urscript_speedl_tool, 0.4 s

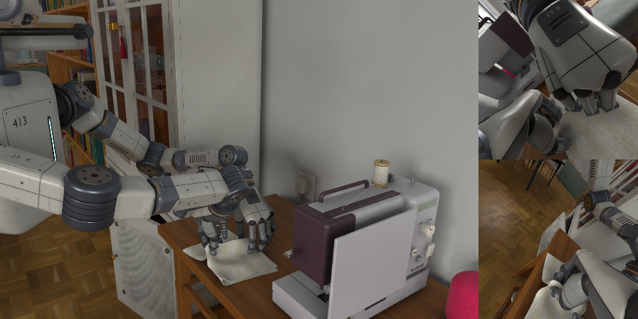R -67 476 788, 8 99 7, -52 -2 85, 0, tips 15 31 123, 21 46 124, 4 46 125, -13 47 122, -28 49 109. L 26 496 831, 0 100 -1, -51 1 86, 35, tips 16 -13 124, 21 -61 126, 4 -64 125, -12 -59 122, -28 -63 110. Camera 512, 0 32 95, 100 0 0

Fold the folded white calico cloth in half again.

speedl(in_tool([0.000, 0.000, 0.000, 0.00, 0.00, 0.00]), a=5) # right
rq_move(255) # right
set_thumb([0.000, 0.000, 0.000]) # right
set_index([0.000, 0.000, 0.000]) # right
set_middle([0.000, 0.000, 0.000]) # right
set_ring([0.000, 0.000, 0.000]) # right
set_little([0.000, 0.000, 0.000]) # right
speedl(in_tool([0.005, 0.000, -0.023, -0.01, -0.01, -0.01]), a=5) # left
rq_move(187) # left
set_thumb([0.000, 0.000, 0.000]) # left
set_index([0.000, 0.018, -0.001]) # left
set_middle([0.000, 0.015, 0.000]) # left
set_ring([0.000, 0.019, 0.000]) # left
set_little([-0.001, 0.019, 0.000]) # left
